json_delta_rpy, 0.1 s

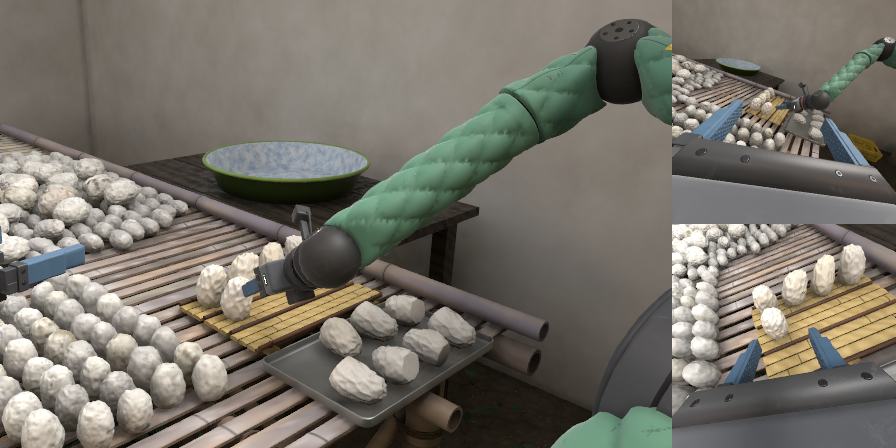R 894 152 104, 84 8 -53, 10 -99 1, 67. L 668 518 305, 58 -81 -7, -81 -58 1, 110. Camera -48 557 561, 83 -46 -32, -48 -88 4

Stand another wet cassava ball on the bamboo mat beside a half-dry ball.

{"right": {"position": {"x": -21.2, "y": -17.5, "z": 2.4}, "rotation": {"roll": -0.8, "pitch": 3.8, "yaw": 1.1}}, "left": {"position": {"x": 0.1, "y": -0.1, "z": 0.0}}}
